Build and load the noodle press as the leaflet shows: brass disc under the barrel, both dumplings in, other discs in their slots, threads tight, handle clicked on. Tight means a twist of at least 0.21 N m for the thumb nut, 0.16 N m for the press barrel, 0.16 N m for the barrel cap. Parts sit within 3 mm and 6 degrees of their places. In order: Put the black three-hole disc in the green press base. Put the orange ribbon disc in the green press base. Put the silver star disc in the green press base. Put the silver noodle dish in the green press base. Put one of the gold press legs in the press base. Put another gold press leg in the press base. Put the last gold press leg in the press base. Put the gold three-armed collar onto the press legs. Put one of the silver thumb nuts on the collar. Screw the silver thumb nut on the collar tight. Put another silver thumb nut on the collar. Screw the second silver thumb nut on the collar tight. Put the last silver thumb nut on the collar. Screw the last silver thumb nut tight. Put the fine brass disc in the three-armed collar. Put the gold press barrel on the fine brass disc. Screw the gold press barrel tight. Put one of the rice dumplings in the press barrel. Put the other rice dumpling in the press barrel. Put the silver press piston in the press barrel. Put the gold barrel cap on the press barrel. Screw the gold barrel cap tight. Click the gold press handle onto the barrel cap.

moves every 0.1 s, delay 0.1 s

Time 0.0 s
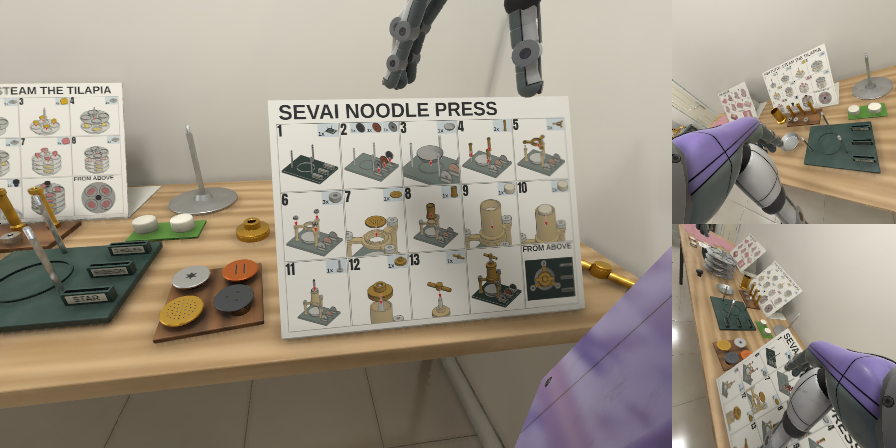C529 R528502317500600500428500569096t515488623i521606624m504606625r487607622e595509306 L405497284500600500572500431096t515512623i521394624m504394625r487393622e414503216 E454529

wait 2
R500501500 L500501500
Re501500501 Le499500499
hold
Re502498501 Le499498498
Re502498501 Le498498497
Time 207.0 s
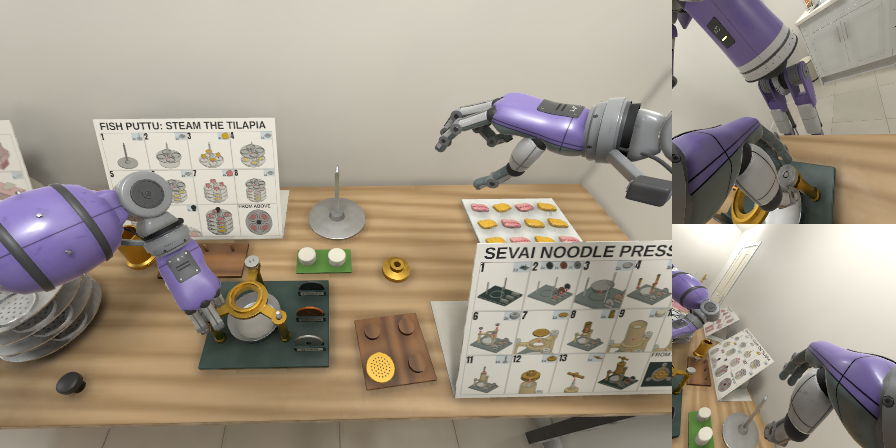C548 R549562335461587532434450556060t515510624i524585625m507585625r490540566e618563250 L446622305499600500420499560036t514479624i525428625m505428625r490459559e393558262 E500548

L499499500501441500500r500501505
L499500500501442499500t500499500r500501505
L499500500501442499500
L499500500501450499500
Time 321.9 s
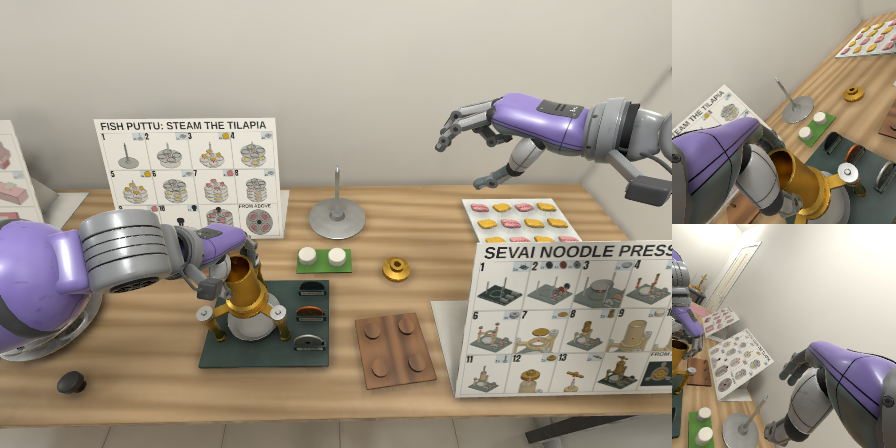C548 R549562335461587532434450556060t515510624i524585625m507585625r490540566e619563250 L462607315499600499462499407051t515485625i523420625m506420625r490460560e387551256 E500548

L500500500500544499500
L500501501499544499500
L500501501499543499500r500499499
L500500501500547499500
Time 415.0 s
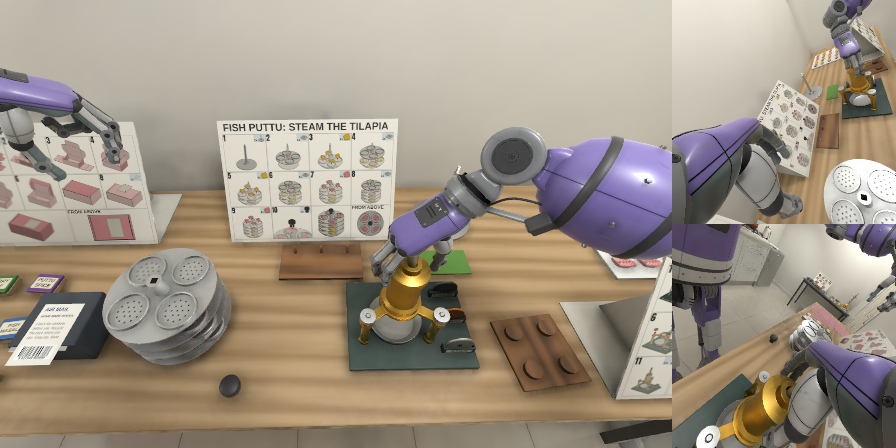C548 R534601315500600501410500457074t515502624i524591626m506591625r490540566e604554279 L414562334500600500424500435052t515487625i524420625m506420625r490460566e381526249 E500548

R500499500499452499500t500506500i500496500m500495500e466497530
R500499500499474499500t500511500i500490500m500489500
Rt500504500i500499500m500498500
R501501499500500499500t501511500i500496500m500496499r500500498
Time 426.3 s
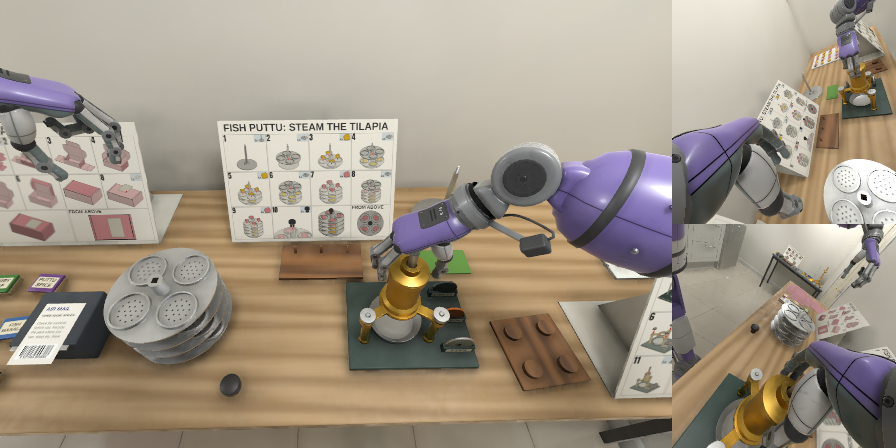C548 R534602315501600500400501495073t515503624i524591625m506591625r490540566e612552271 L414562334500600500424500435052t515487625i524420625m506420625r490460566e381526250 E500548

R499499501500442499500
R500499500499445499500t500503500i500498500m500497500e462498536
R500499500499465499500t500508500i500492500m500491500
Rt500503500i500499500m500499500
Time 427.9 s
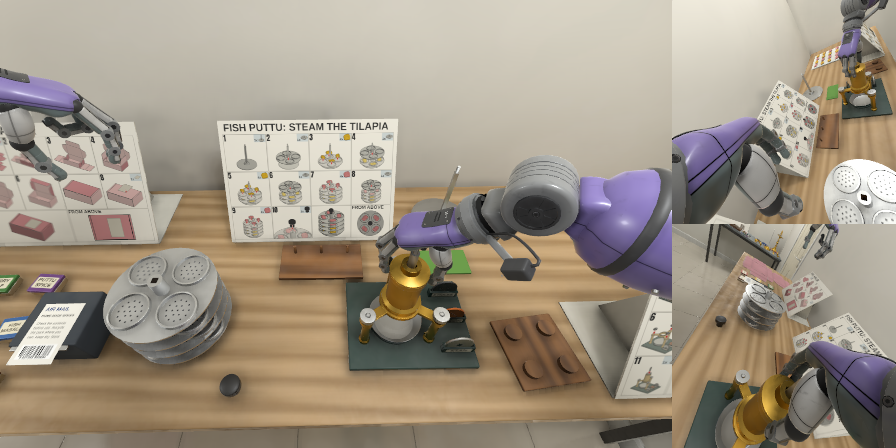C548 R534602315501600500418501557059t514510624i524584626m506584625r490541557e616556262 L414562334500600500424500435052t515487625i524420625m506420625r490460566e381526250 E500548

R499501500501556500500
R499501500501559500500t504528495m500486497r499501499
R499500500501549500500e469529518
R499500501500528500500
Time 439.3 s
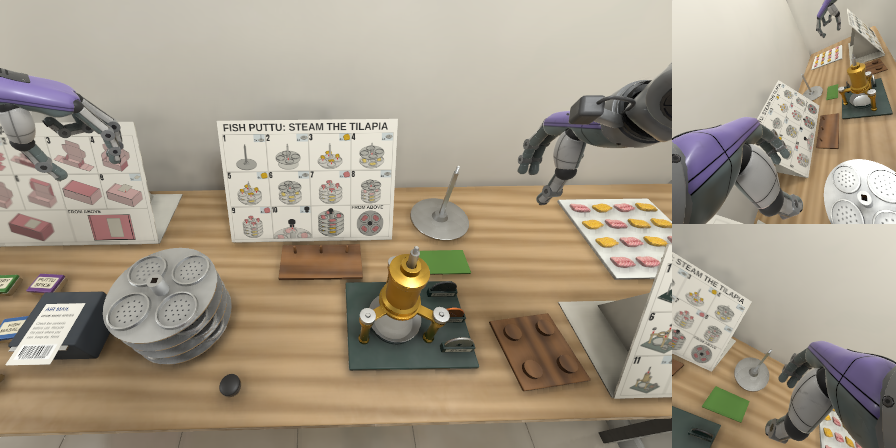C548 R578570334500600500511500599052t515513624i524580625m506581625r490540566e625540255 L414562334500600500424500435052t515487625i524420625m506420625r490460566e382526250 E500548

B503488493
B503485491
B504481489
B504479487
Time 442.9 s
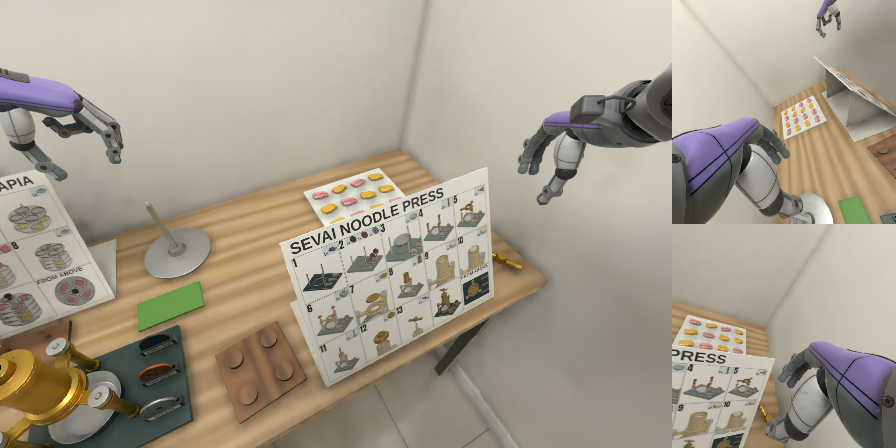C548 R578570334500600500511500599052t515513624i524580625m506581625r490540566e624540255 L414562334500600500424500435052t515487625i524420625m506420625r490460566e381526250 E500548

hold
hold
hold
hold
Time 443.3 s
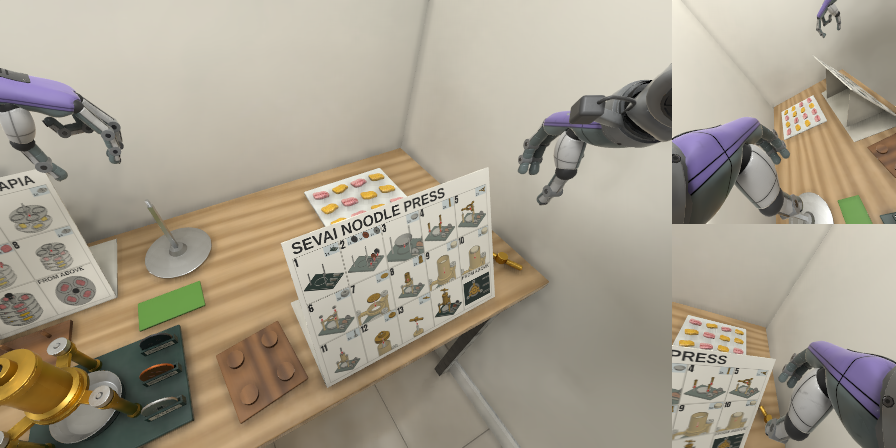C548 R578570334500600500511500599052t515513624i524580625m506581625r490540566e624540255 L414562334500600500424500435052t515487625i524420625m506420625r490460566e381526250 E500548

hold
R507496506
R515492512
R521490517
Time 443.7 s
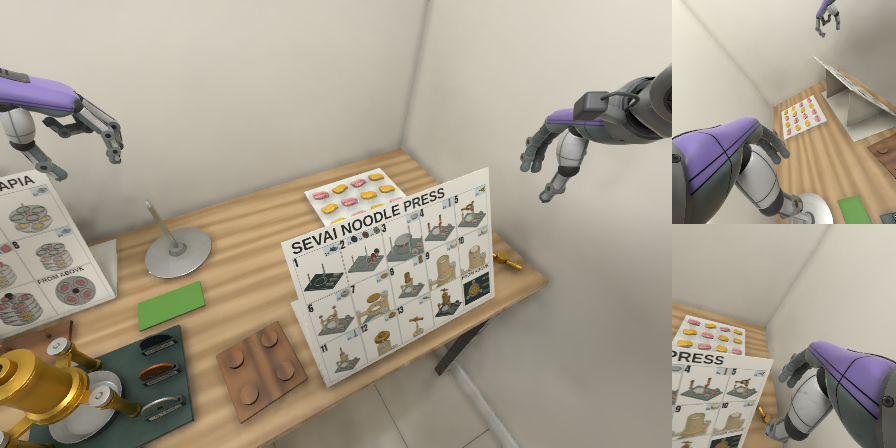C548 R580569336500600500511500599052t515513624i524580625m506581625r490540566e624540255 L414562334500600500424500435052t515487625i524420625m506420625r490460566e381526250 E500548

R523494518
R524507519
R524522518
R521537516
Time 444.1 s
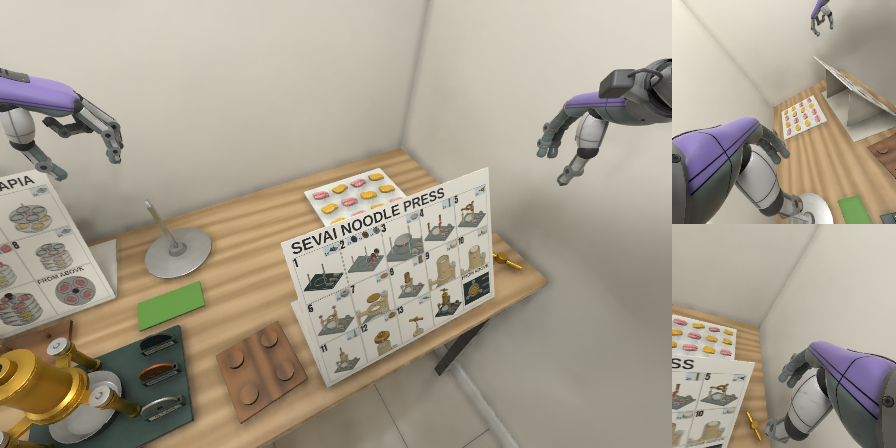C548 R590570344500600499511501599052t515513624i524580625m506581625r490540566e624540256 L414562334500600500424500435052t515487625i524420625m506420625r490460566e381526250 E500548

R518546514
R515551512
R513554510
R512553509
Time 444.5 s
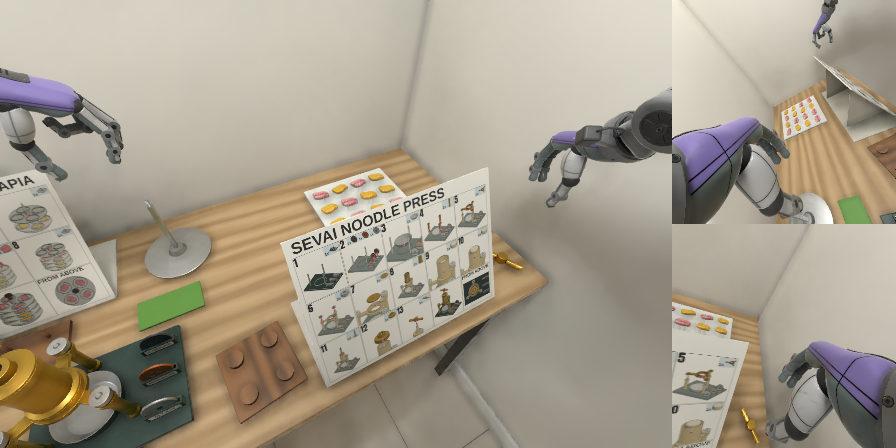C548 R597591350500600499511501599052t515513624i524580625m506581625r490540566e622547256 L414562334500600500424500435052t515487625i524420625m506420625r490460566e381526250 E500548

R511553509501499500500
R511554509
R511554508e491517507
R511549507500500499500
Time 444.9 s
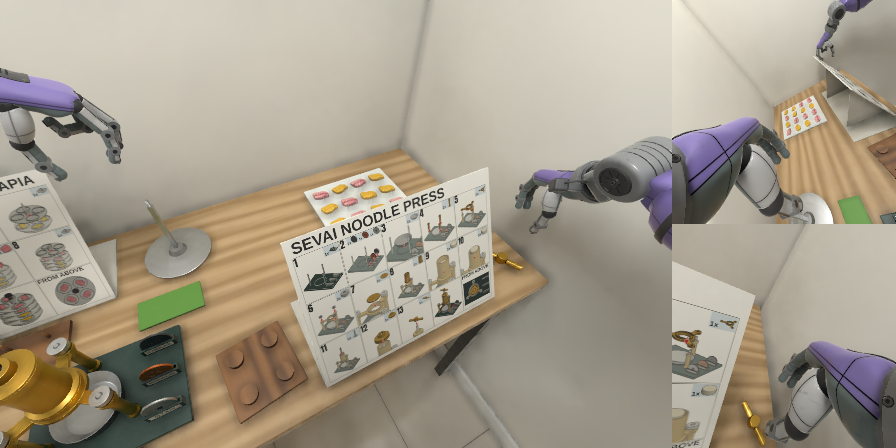C548 R602611353499600500510501599052t515513624i524580625m506581625r490540566e620553257 L414562334500600500424500435052t515487625i524420625m506420625r490460566e381526250 E500548

R509542507
R506533505
R504524503
R503511502
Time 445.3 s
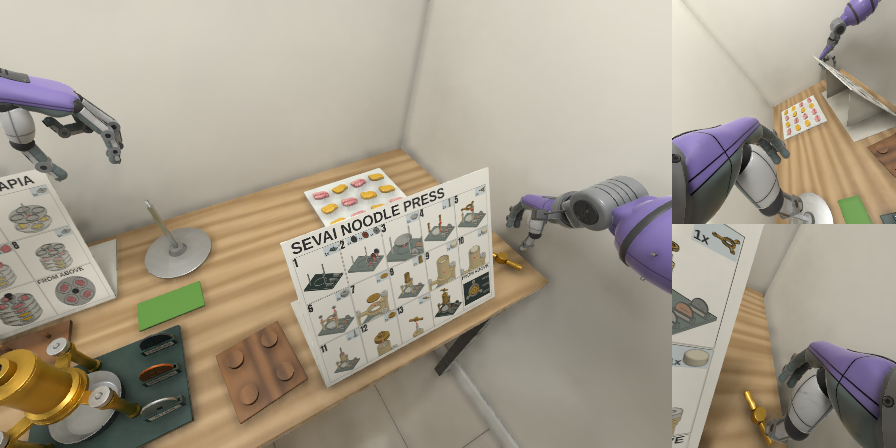C548 R605628356500600499510501600052t515513624i524580625m506581625r490540566e615560261 L414562334500600500424500435052t515487625i524420625m506420625r490460566e381526249 E500548

R501504500
hold
hold
R500509501
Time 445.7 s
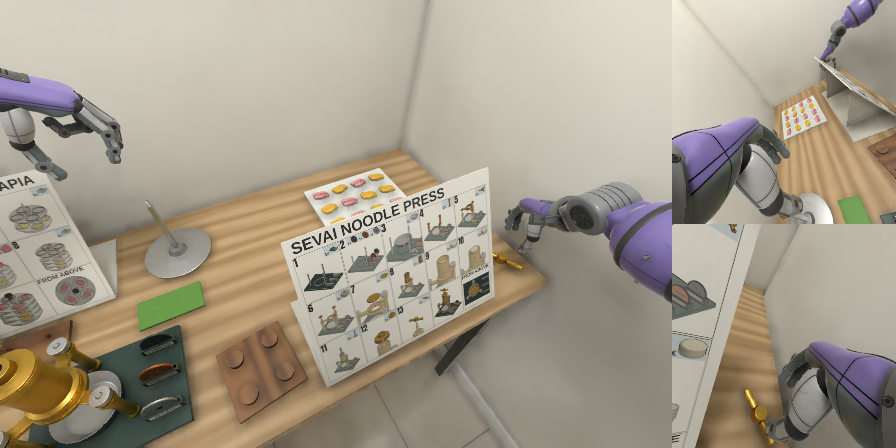C548 R605629356500600500510500599052t515513624i524580625m506581625r490540566e615561261 L414562334500600500424500435052t515487625i524420625m506420625r490460566e381526250 E500548

R499518501
R499527501500501501500
R500529501
R499529501
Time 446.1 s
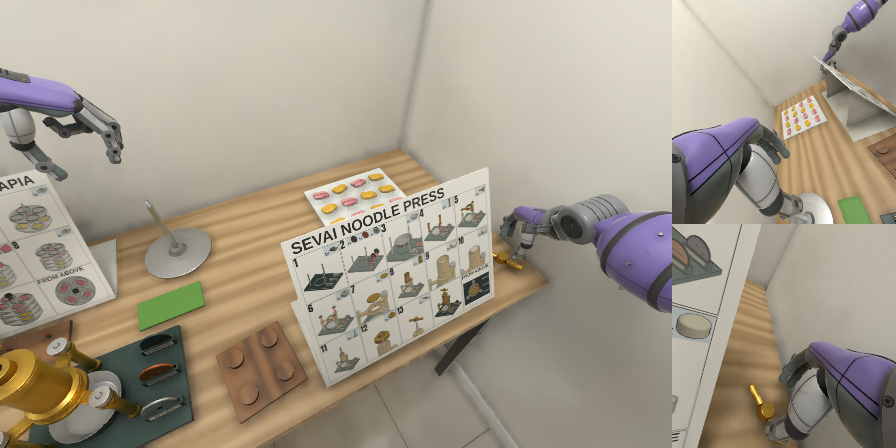C548 R605639356499600500511501599052t515513624i524580625m506581625r490540566e611565263 L414562334500600500424500435052t515487625i524420625m506420625r490460566e381526250 E500548

R499525500
R500520500
R500516500
R500509500
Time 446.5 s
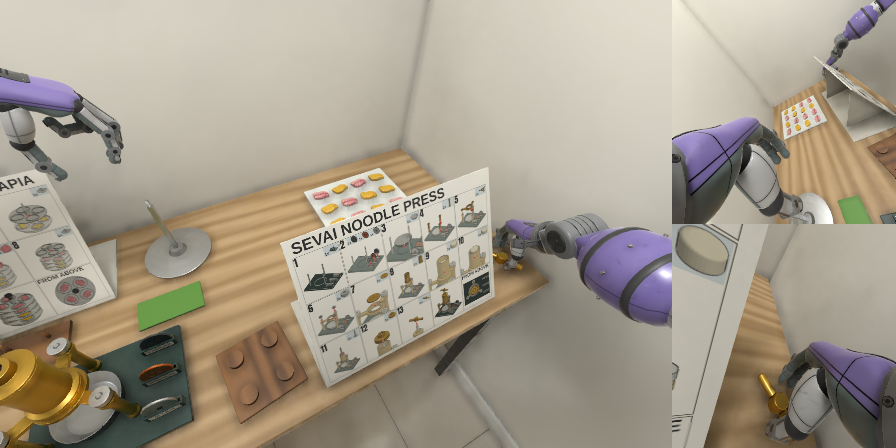C548 R605648356499600499511501599052t515513624i524580625m506581625r490540566e607569265 L414562334500600500424500435052t515487625i524420625m506420625r490460566e381526250 E500548

hold
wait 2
Rt500505500i500495500m500495500
hold
Rt500505500i500495500m500495500
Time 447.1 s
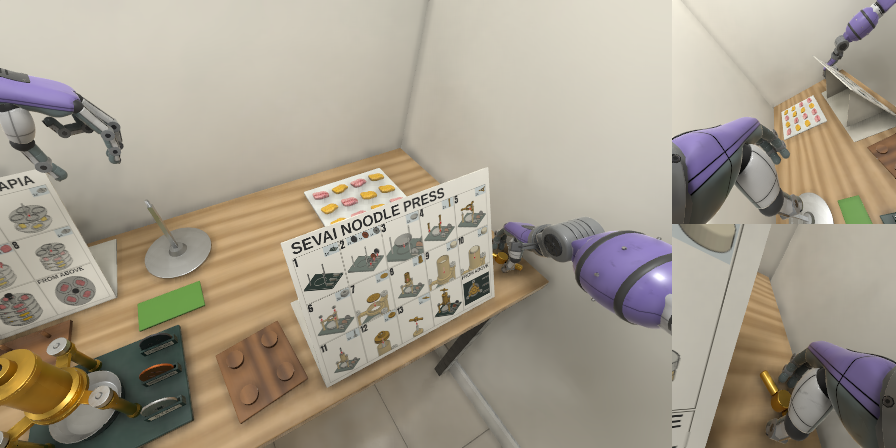C548 R605649356500600500511500599047t515515624i524577625m506578626r490540566e607570265 L414562334500600500424500435052t515487625i524420625m506420625r490460566e381526250 E500548

Rt500504500i500495500m500495500
Rt500504500i500496500m500495500
Rt500504500i500496500m500495500
Rt500504500i500496500m500495500
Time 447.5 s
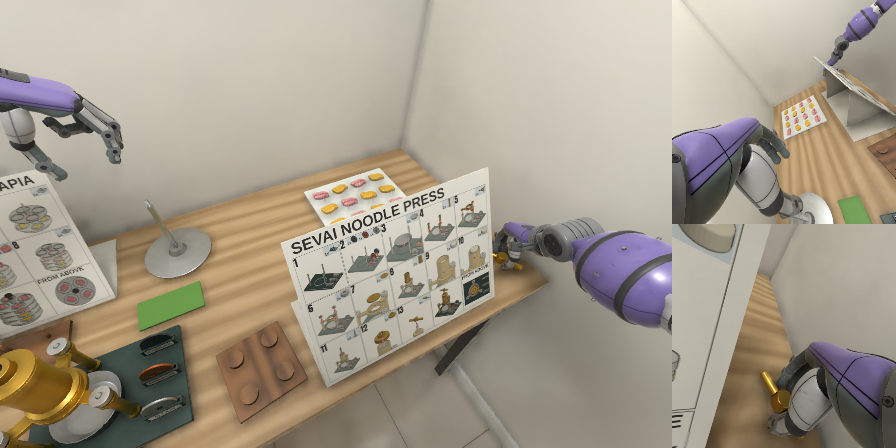C548 R605648356500600500511500599037t515520624i524572625m506572625r490540566e607570265 L414562334500600500424500435052t515487625i524420625m506420625r490460566e381526250 E500548

Rt500504500i500496500m500495500
Rt500505500i500496500m500495500
Rt500505500i500495500m500495500
Rt500505500i500501500m500495500
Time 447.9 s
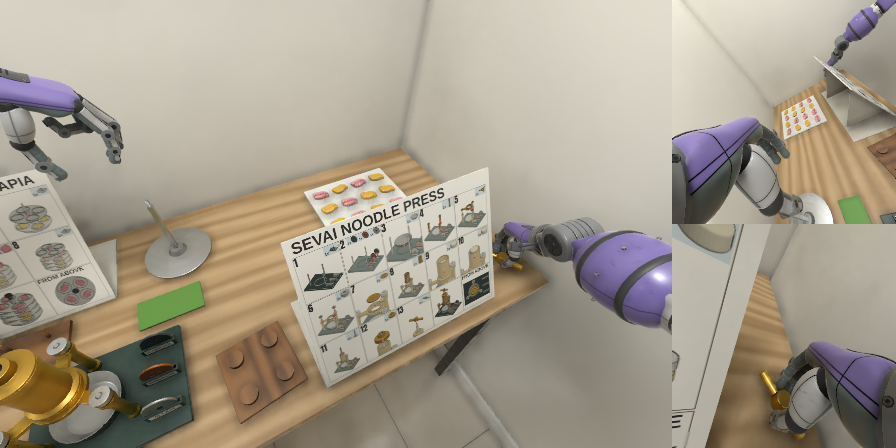C548 R605648356500600500511500599025t515526625i524567625m506565626r490540566e607570265 L414562334500600500424500435052t515487625i524420625m506420625r490460566e381526250 E500548

Rt500505500m500494500
Rt500501500i500499500m500499500
Rt500509497i500493499m500496497r500500498
Rt501517495i499490498m500492496r500500497
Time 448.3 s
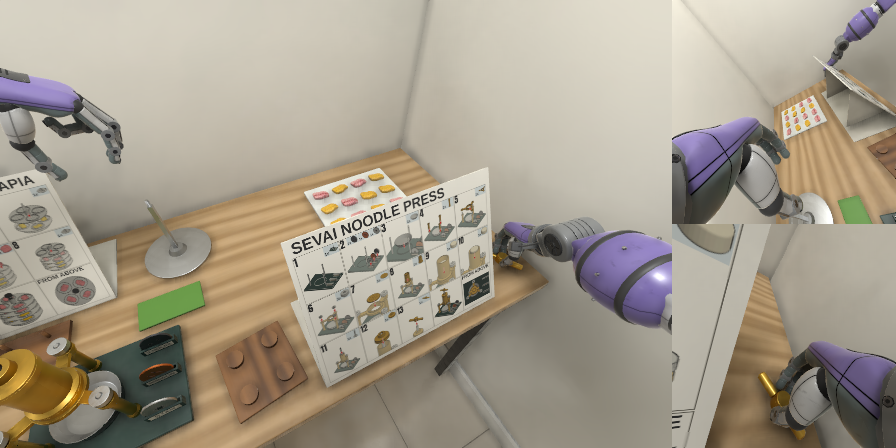C548 R605648357500600500511500599022t515528625i524567625m506563626r490540566e607570265 L414562334500600500424500435052t515487625i524420625m506420625r490460566e381526250 E500548

Rt502521493i499490497m500489495r500500497
Rr500500497
Rt502520493i499491497m499488495r500500497
Rm499487495r500500497
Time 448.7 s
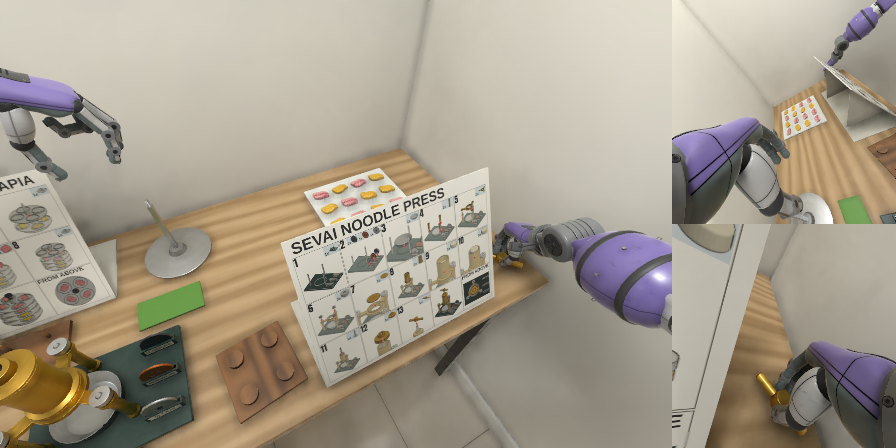C548 R605648356500600500511500599017t516531624i524563625m507563625r490540563e607570265 L414562334500600500424500435052t515487625i524420625m506420625r490460566e381526250 E500548

Rr500500497
hold
R500494500r500501497
R500484500
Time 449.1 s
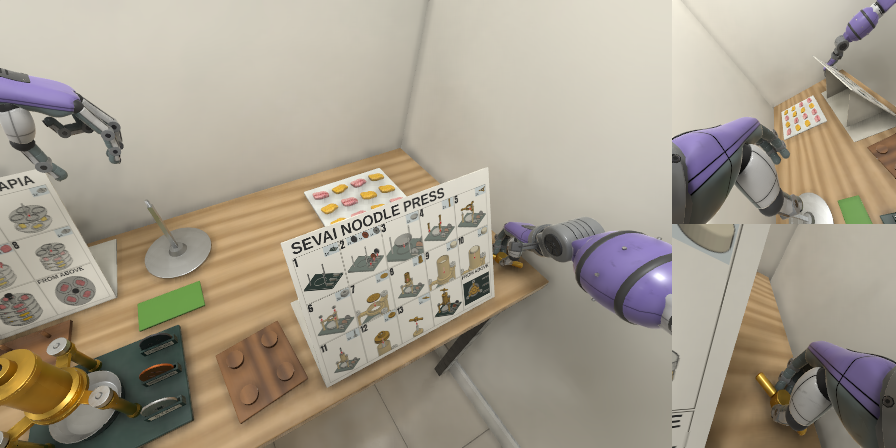C548 R605648356499600500511500599016t516531624i524562625m507562626r490540559e607569264 L414562334500600500424500435052t515487625i524420625m506420625r490460566e381526250 E500548

R501470498501498500500
R500458492500495500500r500501499
R500450485500490500500
R500448481500487500500e527465479
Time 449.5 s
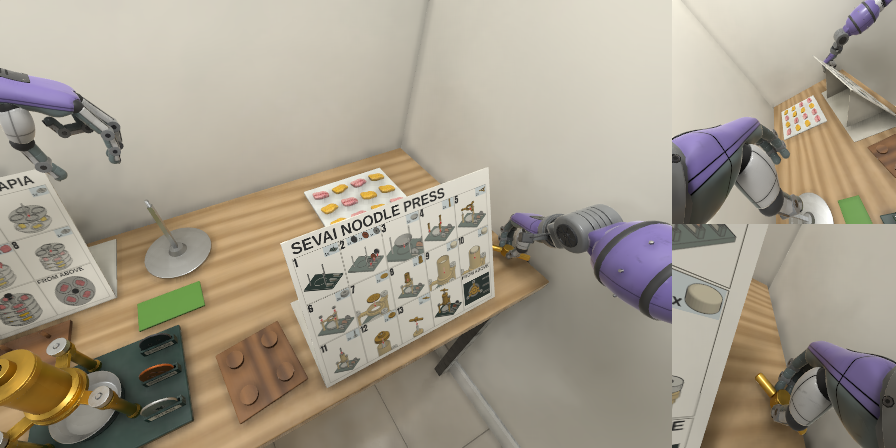C548 R605637355500600500508500600016t516531624i524562625m507563626r490541557e613564261 L414562334500600500424500435052t515487625i524420625m506420625r490460566e381526249 E500548

R500445479500485500500i498492498r500501499
R500445478499485500500
R499448477499485501500
R500445478500484501500
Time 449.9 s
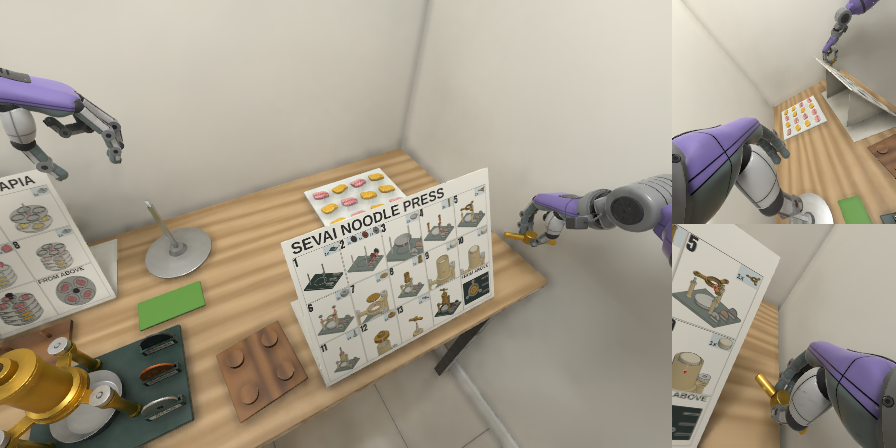C548 R605613346501600500486500599016t516531624i523562625m507563626r490543555e625547249 L414563334500600500424500435052t515487625i524420625m506420625r490460566e381526250 E500548

R498446478500484501500
R495446478499483500500
R488447477499482500500
R482450477499481500500
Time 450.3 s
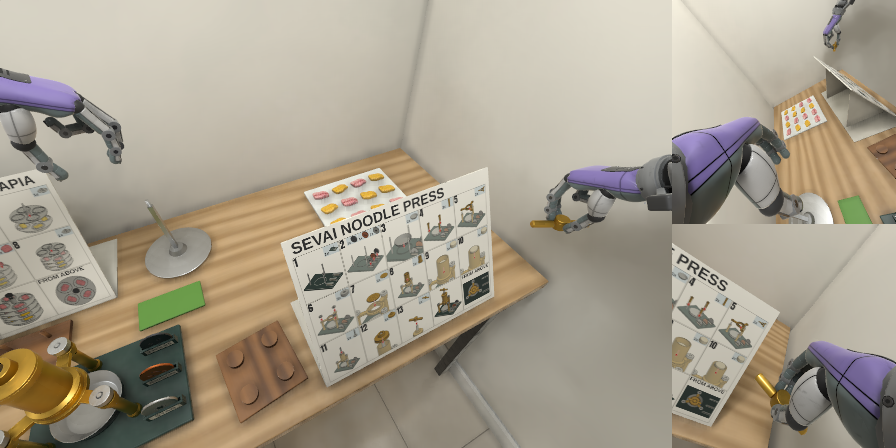C548 R604594338500600501466500594016t516531624i523562625m507562626r490543555e628538243 L414562334500600500424500435052t515487625i524420625m506420625r490460566e381526250 E500548

R474455477500480501500
R466460477500478501500
R458468479499479501500
R450476482499479500500
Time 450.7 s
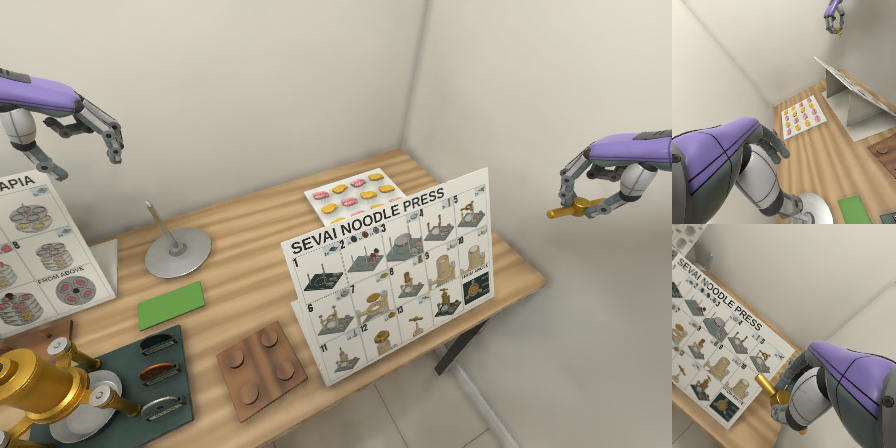C548 R594575328500600501441500581016t516531624i523562625m507562626r490543555e629531239 L414563334500600500424500435052t515487625i524420625m506420625r490460566e381526250 E500548

R445485485500481500500
R443492488500482501500
R441498489499483501500e491517530
R441502491499484501500e488518534
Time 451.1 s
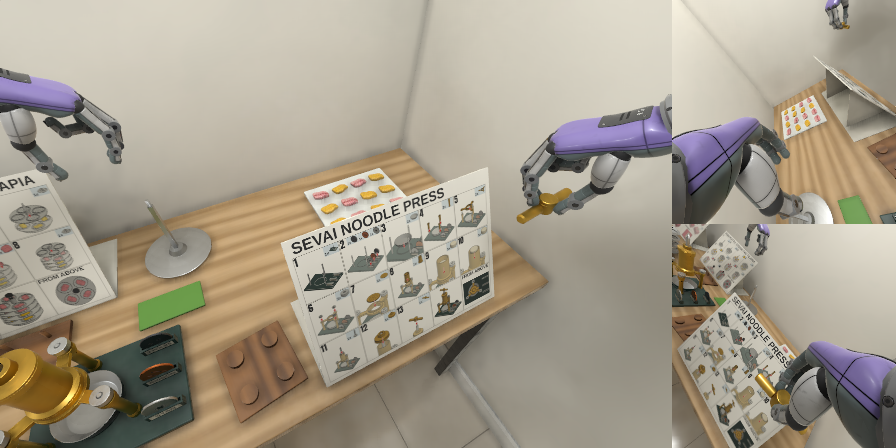C548 R570568321500600501420500559016t516531624i523562625m507562626r490543555e627537248 L414563334500600500424500435052t515487625i524420625m506420625r490460566e381526250 E500548

R441503491500485500500m499487494
R442503491500485500500
R445502491500485500500
R450502492500487501500
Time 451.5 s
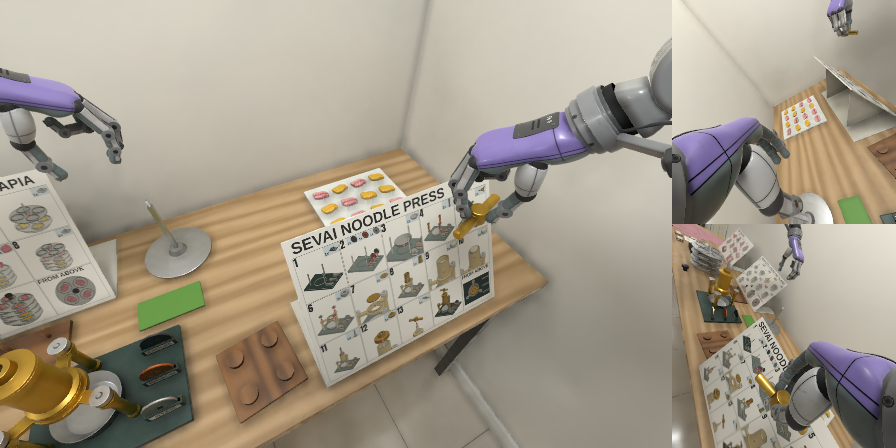C548 R549569317501600500410501543016t516531624i523562625m507562626r490543555e621543260 L414562334500600500424500435052t515487625i524420625m506420625r490460566e381526250 E500548

R459501494500489501500
R469501495500492501500
R482500498500495500500
R492500498
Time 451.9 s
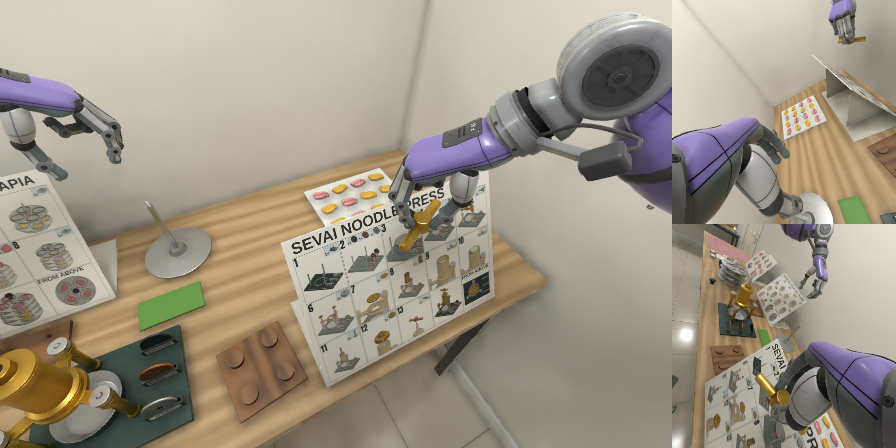C548 R531570314500600500404500528016t516531624i523562625m507562626r490543555e612548273 L414562334500600500424500435052t515487625i524420625m506420625r490460566e381526250 E500548

hold
R501500500
hold
B500501501
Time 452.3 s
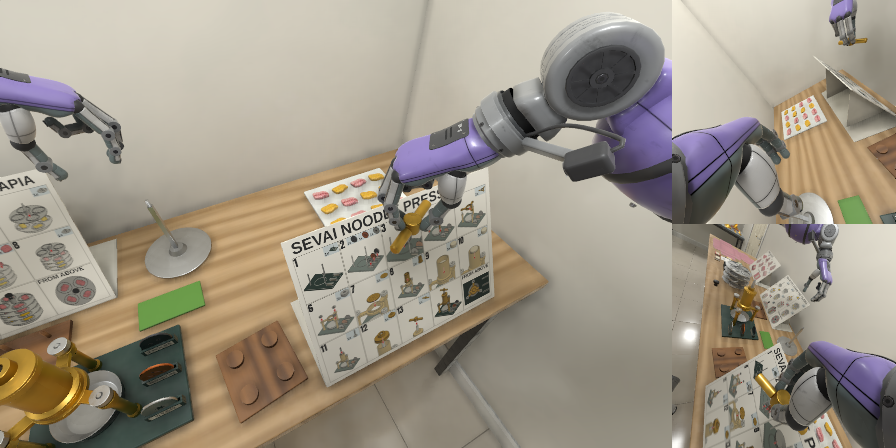C548 R529570314501600500403501526016t516531624i523562625m507562626r490543555e611549274 L414562334500600500424500435052t515487625i524420625m506420625r490460566e381526250 E500548

B499505505
B498510510
B496514516
Rt501518494i500493498 B495519521
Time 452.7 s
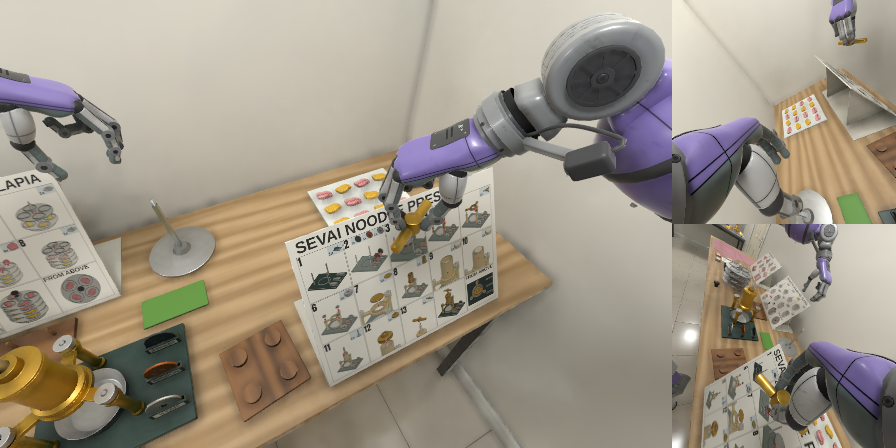C548 R529570314500600500403500526016t516531624i523562625m507562626r490543555e610549274 L414562334500600500424500435052t515487625i524420625m506420625r490460566e380526249 E500548

B493524525
B492528530
B491531534
B491533537
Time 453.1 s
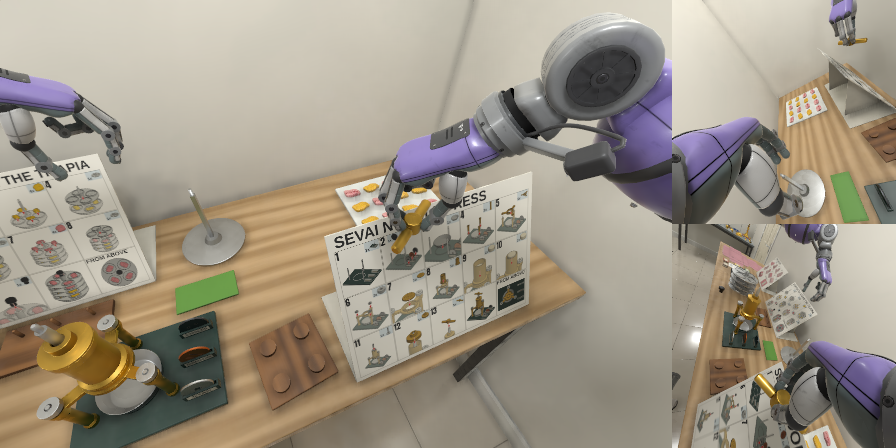C548 R529570314500600500403500526016t516531624i524562625m507562626r490543555e610549274 L414562334500600500424500435052t515487625i524420625m506420625r490460566e381526249 E500548

Rm499486493 B490536538
B490537540
B490538541
B489538542
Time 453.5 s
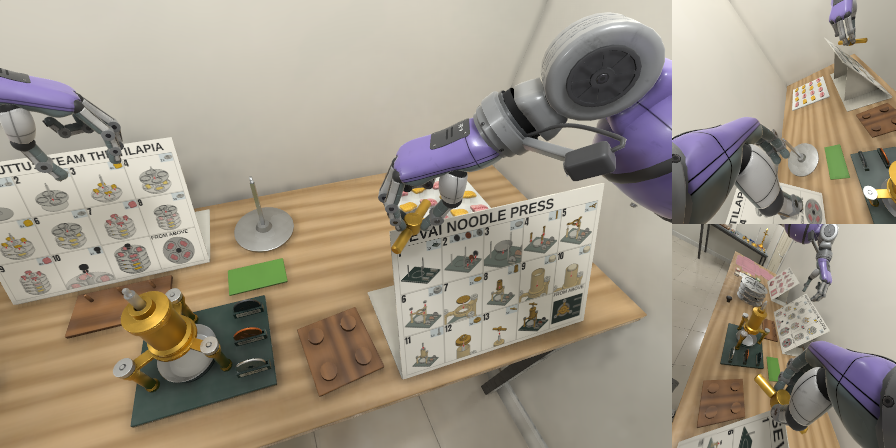C548 R529570314500600500403500526016t516531624i524562625m507562625r490543555e608549275 L414562334500600500424500435052t515487625i524420625m506420625r490460566e379526247 E500548

B489537540
B490535539
B491533537
B491532535
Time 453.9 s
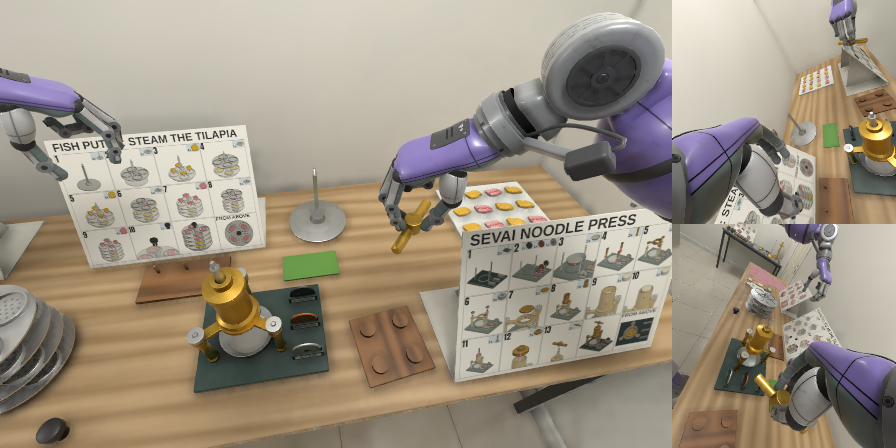C548 R529570314501600500403501526016t516531624i524562625m507562625r490543555e611549274 L414563334500600500424500435052t515487625i524420625m506420625r490460566e382526250 E500548

B492529531
B493525526
B495520522
R502500500 B496516517
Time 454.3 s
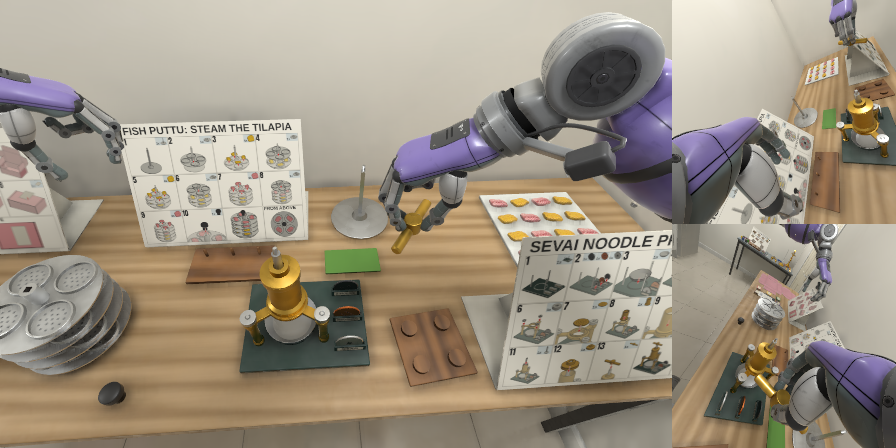C548 R529570314501600500403501526016t516531624i524562625m507562625r490543555e610549275 L414563334500600500424500435052t515487625i524420625m506420625r490460566e381526249 E500548

B497510512
B499505506
hold
hold
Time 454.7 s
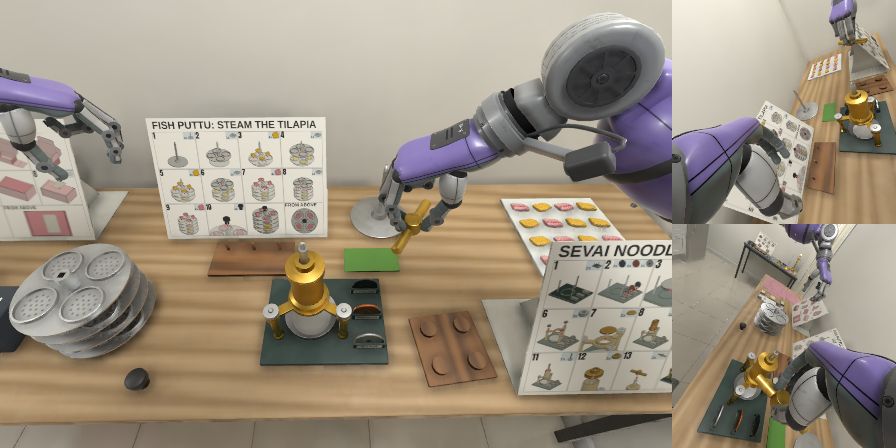C548 R529570314501600500403501526016t516531624i524562625m507562625r490543555e611549274 L414563334500600500424500435052t515487625i524420625m506420625r490460566e382526250 E500548

hold
hold
hold
hold
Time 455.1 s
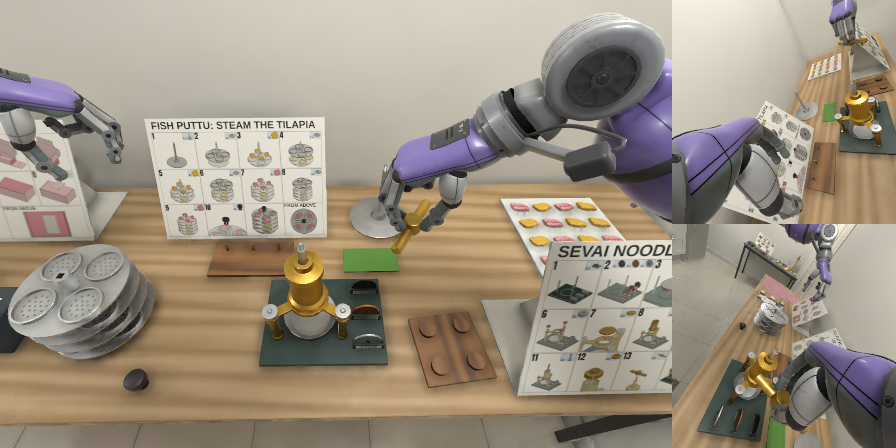C548 R529570314500600500403500526016t516531624i524562625m507562625r490543555e611549274 L414562334500600500424500435052t515487625i524420625m506420625r490460566e381526250 E500548

hold
R490502501
R478505501
R465508502
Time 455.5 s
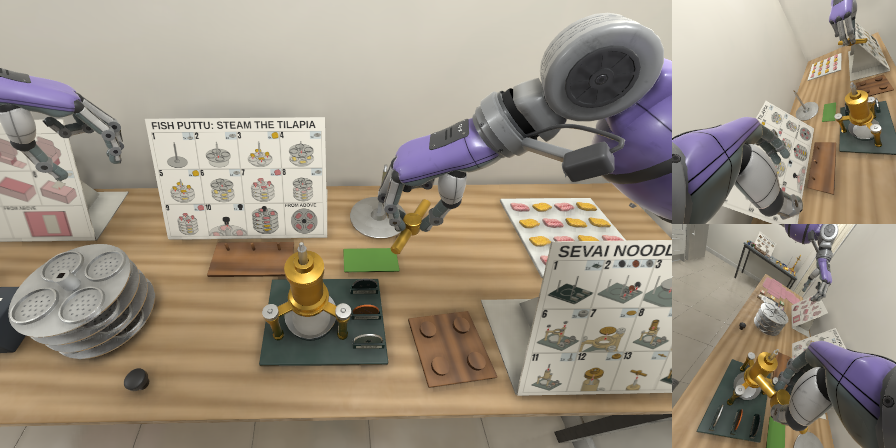C548 R528571314500600500403500526016t516531624i524562625m507562625r490543555e610549275 L414562334500600500424500435052t515487625i524420625m506420625r490460566e381526250 E500548

R457509504
R450510504
R449511504
R451511503
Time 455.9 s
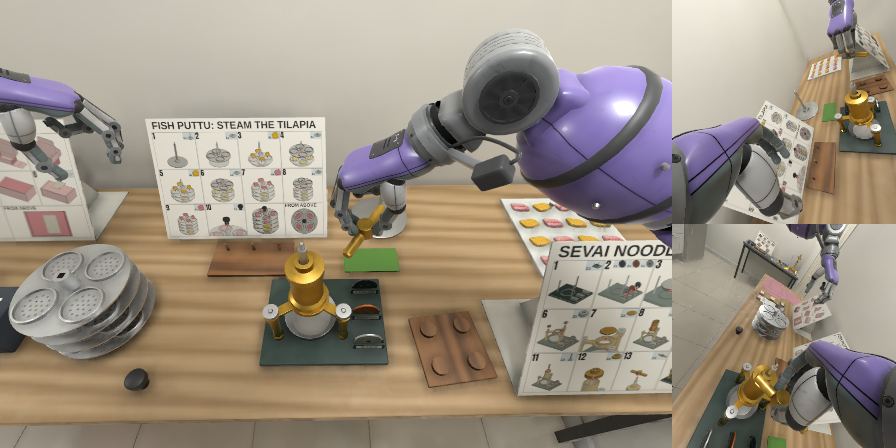C548 R508575315501600500403501526016t516531624i524562625m507562625r490543555e593554288 L414562334500600500424500435052t515487625i524420625m506420625r490460566e381526250 E500548

R456509502
R468506502
R478505501
R489502501
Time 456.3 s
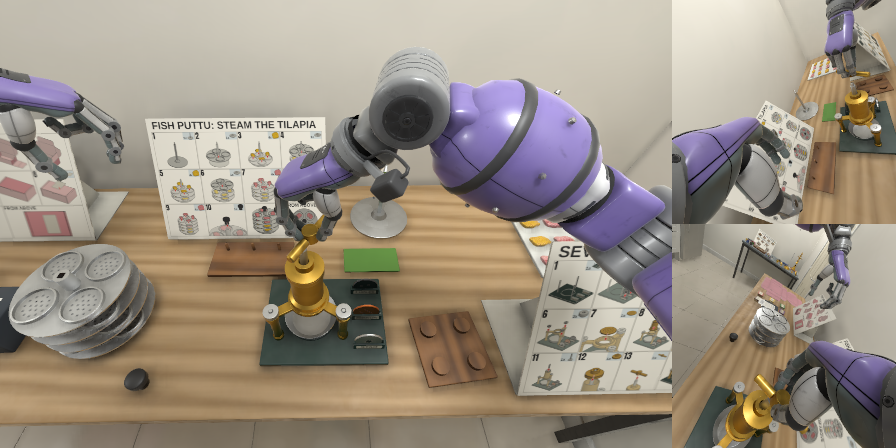C548 R493578316501600500403501526016t516531624i524562625m507562625r490543555e583556293 L414562334500600500424500435052t515487625i524420625m506420625r490460566e381526250 E500548

R496501500
hold
hold
hold
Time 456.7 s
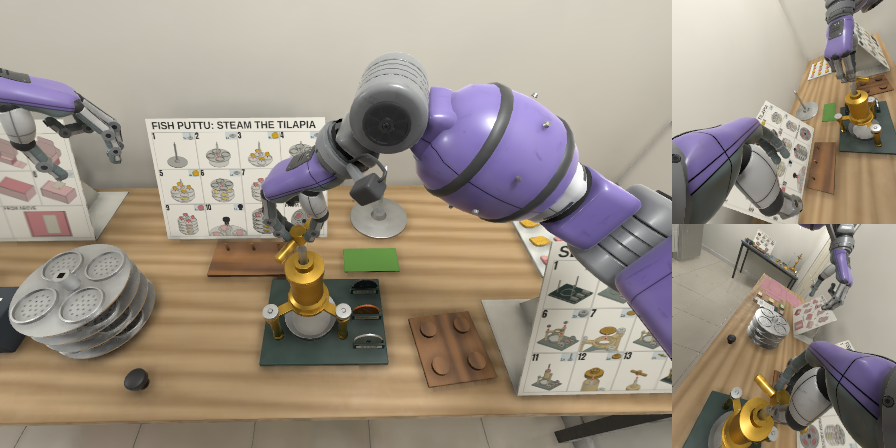C548 R490579316501600500403500526016t516531624i524562625m507562625r490543555e580557294 L414562334500600500424500435052t515487625i524420625m506420625r490460566e381526250 E500548

R501502500
R501504500
R501505501
R501505501500500501500
R501506501
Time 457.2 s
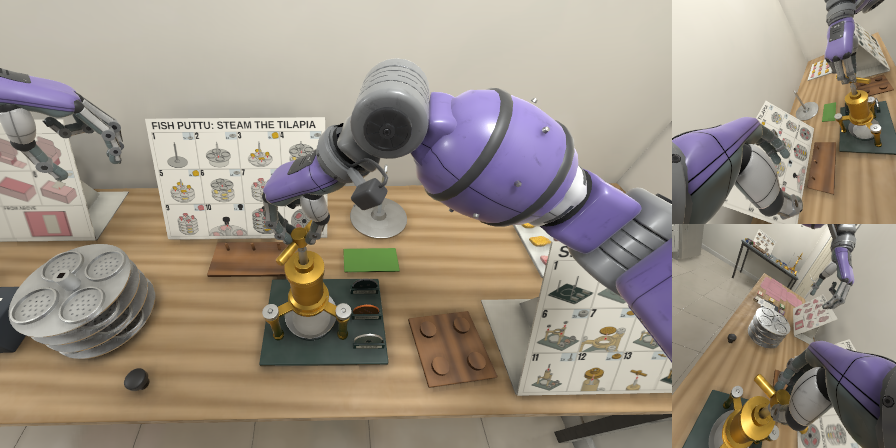C548 R490581316501600500403500526016t516531624i524562625m507562625r490543555e581558293 L414562334500600500424500435052t515487625i524420625m506420625r490460566e381526250 E500548

R500506500
R500506500
R500505500
R500505500
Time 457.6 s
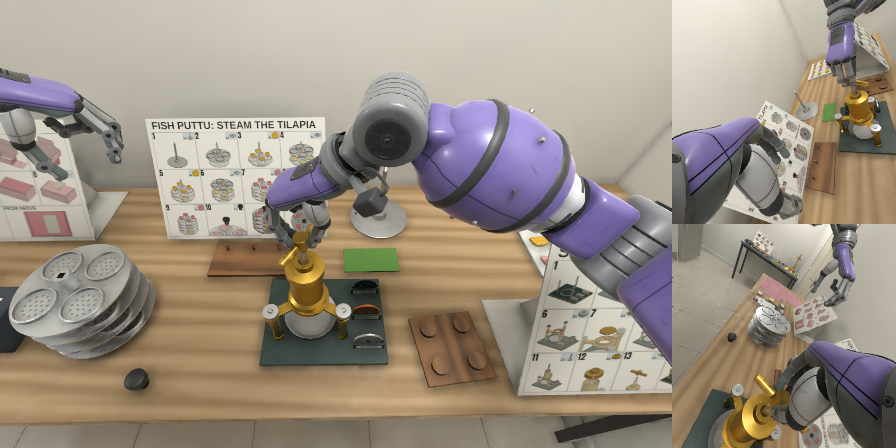C548 R490584317500600500403500526016t516531624i524562625m507562625r490543555e581560292 L414562334500600500424500435052t515487625i524420625m506420625r490460566e381526250 E500548

R500504500
hold
R500501500
hold
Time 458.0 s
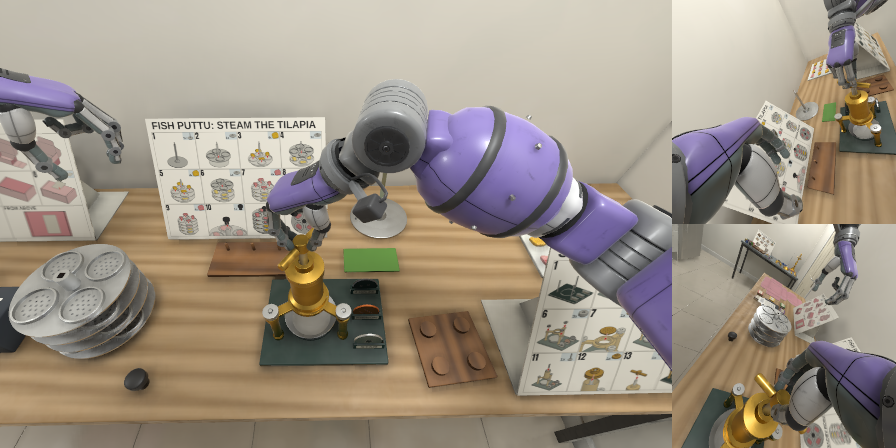C548 R490585317499600500403499526016t516531624i524562625m507562625r490543555e582560292 L414562334500600500424500435052t515487625i524420625m506420625r490460566e381526250 E500548

hold
R500501500
R500502500
R500503500
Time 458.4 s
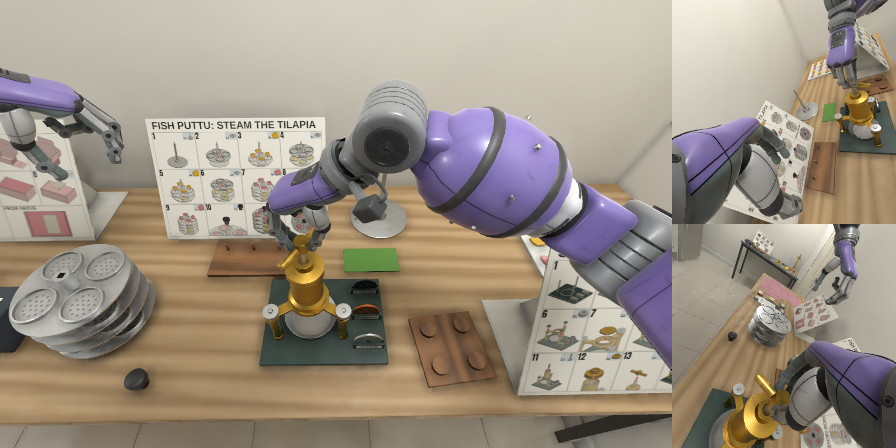C548 R490585317499600500403499526016t516531624i524562625m507562625r490543555e582560292 L414562334500600500424500435052t515487625i524420625m506420625r490460566e381526250 E500548

hold
R500503500
hold
R501503500
